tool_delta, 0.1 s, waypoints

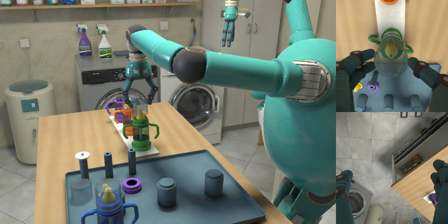R 278 242 1470, 0 100 0, -35 0 -94, 126, tips 0 -75 146, 12 74 147, -12 74 147. L -100 392 1075, 0 100 -1, 96 0 28, 52, tips 0 34 145, 12 -35 147, -12 -34 147. Base. Camera 580, 0 37 93, 100 0 0

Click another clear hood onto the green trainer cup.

R500500500 L498500506500500492485t500492499i500507499m500507499 B500500501
